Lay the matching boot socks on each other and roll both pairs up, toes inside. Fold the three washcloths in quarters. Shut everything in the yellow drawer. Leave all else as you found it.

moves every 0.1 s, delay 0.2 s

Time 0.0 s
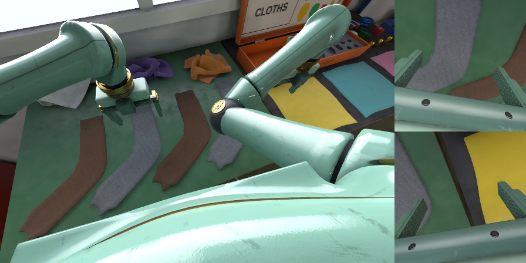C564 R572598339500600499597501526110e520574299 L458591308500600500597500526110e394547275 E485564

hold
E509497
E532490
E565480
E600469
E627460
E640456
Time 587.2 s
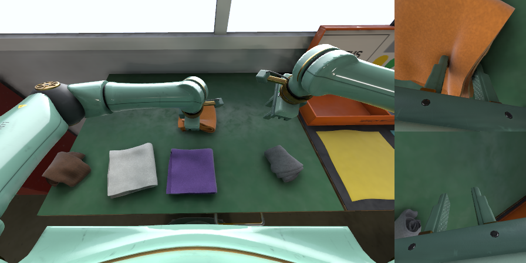C557 R560590331501594534525467591035e624542278 L497614336501596528497528404032e427553304 E500557

L500502504505500500500
L500501504504499500497
L500501503503499500500
L500501502502500500500
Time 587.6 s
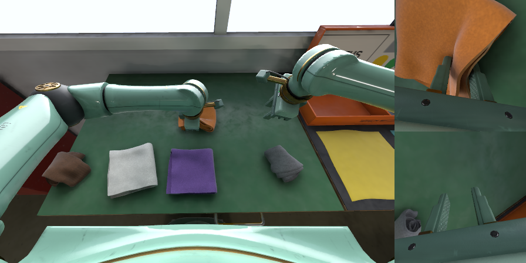C557 R560589331501594534525467591035e624542278 L497614338501594535497535406026e426554304 E500557

hold
hold
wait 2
L499502501501500500490
L499502501501500500490
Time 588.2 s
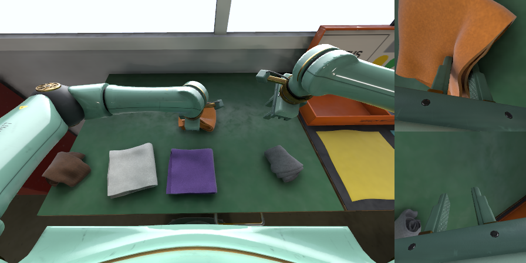C557 R560589331501594534525467591035e624542278 L497614338500593537498537407026e426554304 E500557

L500502501500500500491
L500502500500500500490
L500502500500500500492
L499502499499500500492
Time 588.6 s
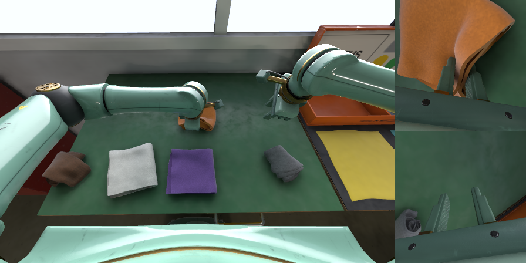C557 R560590331501594534525467591035e624542278 L497614339501593537497537407016e426554304 E500557

L500502499499500500492
hold
hold
hold
L499496500502500500500
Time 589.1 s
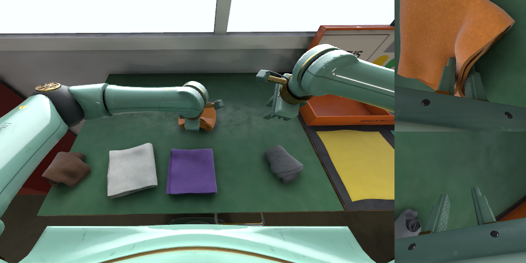C557 R560590331501594534525467591035e624542278 L497614339500593537497537407015e426554304 E500557

L499490501505499499500
L499484502507499499494
L500478503508499500494
L500475504508499500494
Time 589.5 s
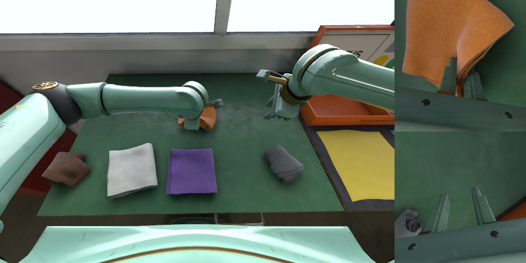C557 R560590331501594534525467591035e624542278 L497611339501591542498542409012e426553304 E500557

L500475504508500500500
L499476504507500500500
L499476504507500500500
L499476503507499500500
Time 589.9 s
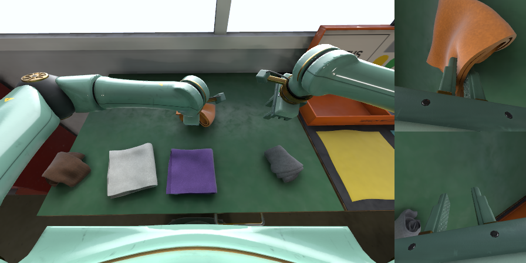C557 R560590331501594534525467591035e624542278 L497601340501586551498551414012e425549305 E500557

L499476501506499500500
L499476498505499500500
L499476496505499500500
L498477495505499500500
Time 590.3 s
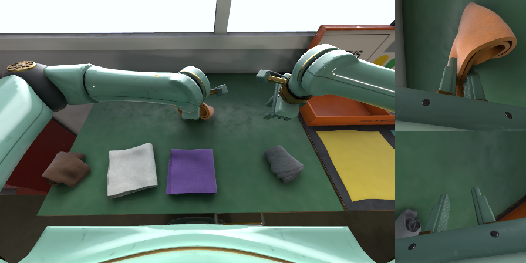C557 R560590331501594534525467591035e624542278 L496591341500581558499558419012e424543306 E500557

L498478494505499500500
L498478493504499500500
L498478493504499500500
L499482494503499500500
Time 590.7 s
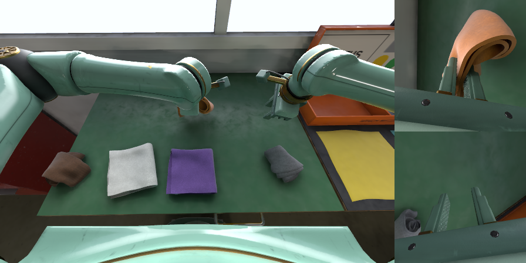C557 R560590331501594534525467591035e624542278 L496582339500578563500563422012e424537306 E500557

L499487496503499500500
hold
hold
hold
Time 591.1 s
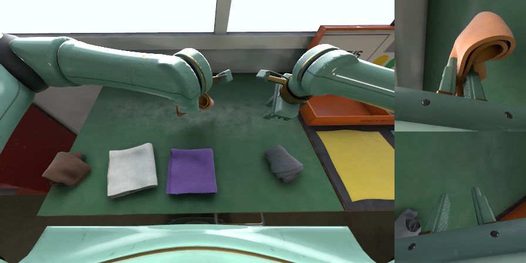C557 R560590331501594534525467591035e624542278 L495575337499575566501566425012e424532307 E500557

hold
hold
hold
hold
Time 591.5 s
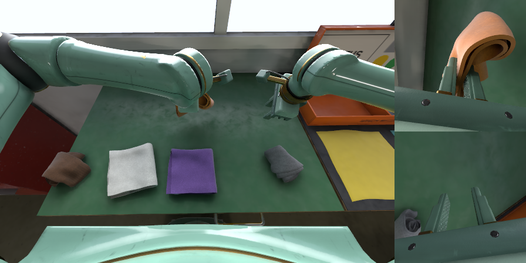C557 R560590331501594534525467591035e624542278 L495575337499575566501566425012e424531307 E500557

hold
hold
hold
hold
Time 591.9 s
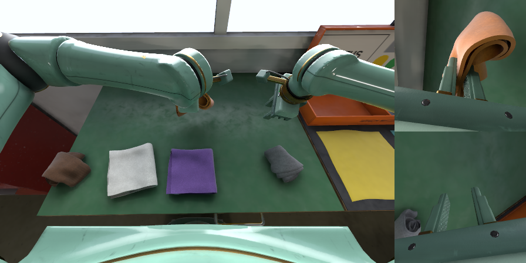C557 R560590331501594534525467591035e624542278 L495575337499575566501566425012e424531307 E500557

hold
hold
hold
hold
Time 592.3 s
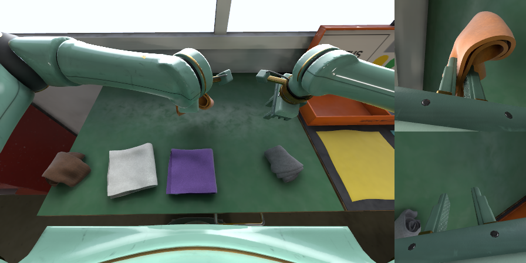C557 R560590331501594534525467591035e624542278 L495575337499575566501566425012e424531307 E500557

hold
hold
B495500500
B484499500
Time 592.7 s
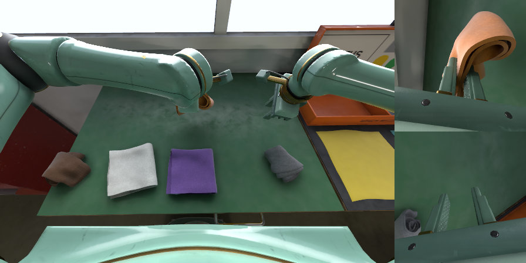C557 R560590331501594534525467591035e624542278 L495575337499575566501566425012e424531307 E500557

B472499500
B461498500
B451498500
B444497500
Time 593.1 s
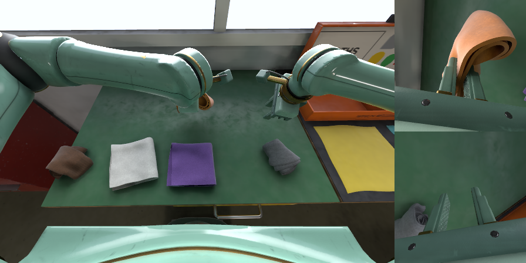C557 R560590331501594534525467591035e624542280 L495576337499575566501566425012e424531308 E500557

B438497499
L500498499 B433497499
B433497500
L499499500501500500500 B434497500
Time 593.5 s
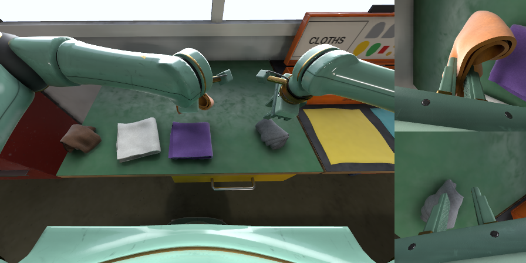C557 R560590331501594534525467591035e624542281 L495576337499575566501566425012e423531310 E500557

L500500500 B438497500
B444497500
B453497500
B463498499
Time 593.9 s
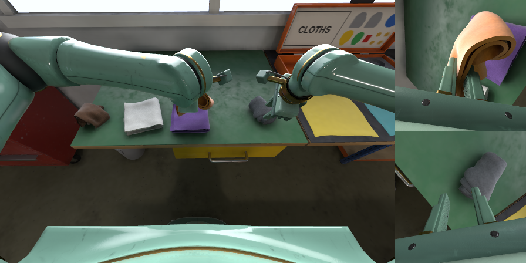C557 R560590331501594534525467591035e624542278 L495575337499575566501566425012e424531307 E500557

B475499500
B487500500
hold
hold
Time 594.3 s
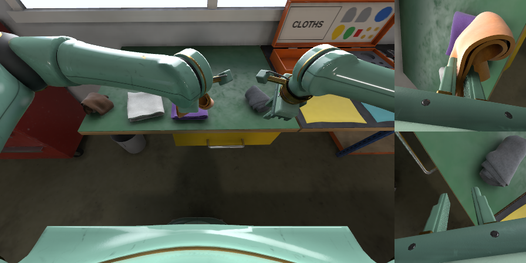C557 R560589331501594534525467591035e624542279 L495575337499575566501567425012e424531308 E500557

hold
hold
hold
hold
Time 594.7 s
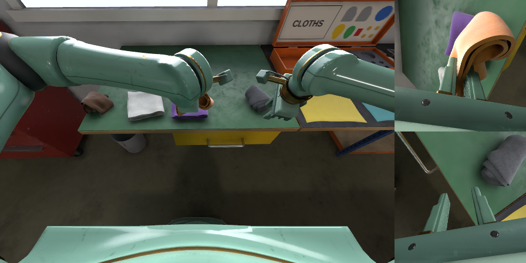C557 R560590331501594534525467591035e624542278 L495575337499575566501566425012e424531307 E500557

hold
hold
hold
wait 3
R500501499
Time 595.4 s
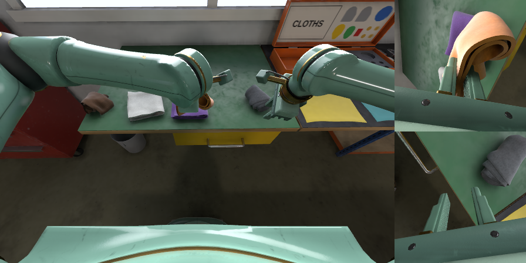C557 R560590331501594534525467591035e624542278 L495575337499575566501566425012e424531307 E500557

R498506496500499500500
R496513492500497499503
R494521488501496498500
R492527485501495498496
R490530484500495499500
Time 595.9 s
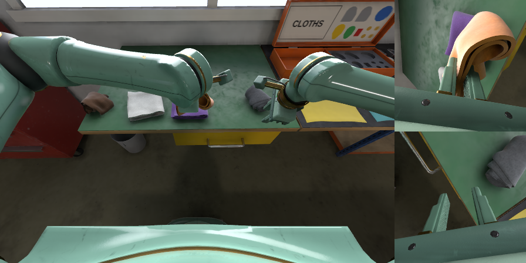C557 R559593329501594534522467592038e624543277 L495575337499575566501566425012e424531307 E500557

R491529485500495499500
R490529485502494498500
R490529486504494498500
R488529488508495498500
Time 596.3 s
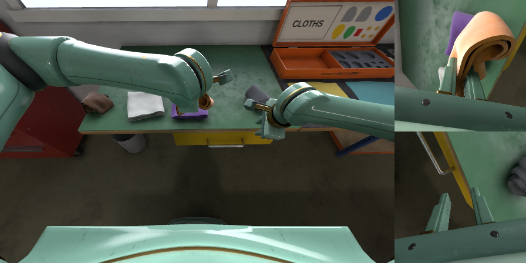C557 R556606323500594535515466593032e623550276 L495575337499575566501566425012e424531307 E500557

R487528490511496498500
R485528491513496498500
R486526492514496498500
R487524494515496500500
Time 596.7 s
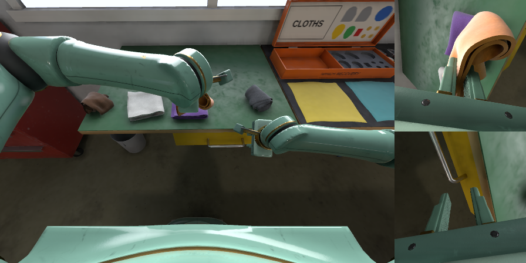C557 R551619318501589546507454589032e621559275 L495575337499575566501566425012e424531307 E500557

R489521497515495501500
R491519500515495502500
R492518501516495503500
R493518502516495504500
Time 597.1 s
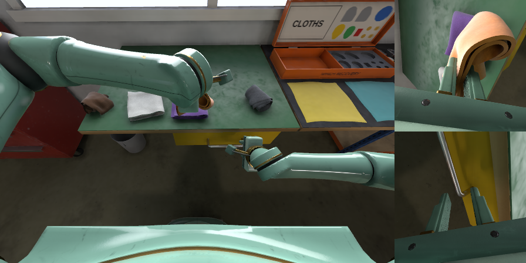C557 R545628317497578563501437578032e617569271 L495575337499575566501566425012e424531307 E500557

R494517502515494504500
R495513502512495503500e497506496
R496508502508497502500e497504500
hold
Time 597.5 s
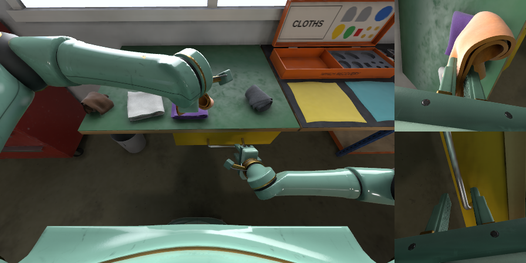C557 R542636317488562578500422562032e616575267 L495575337499575566501566425012e424531307 E500557

R499501500501499500500
R500499500
hold
hold
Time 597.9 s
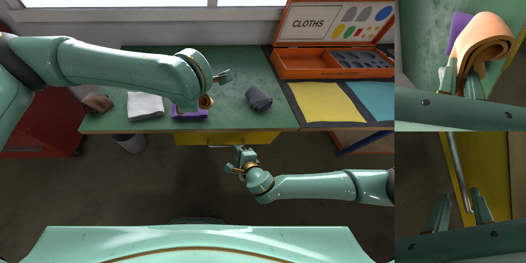C557 R541637318486558580499419558032e615576267 L495575337499575566501566425012e424531307 E500557

hold
R500501503
R499503506500500500503
R498505509
R498507512501500500495
R499507513
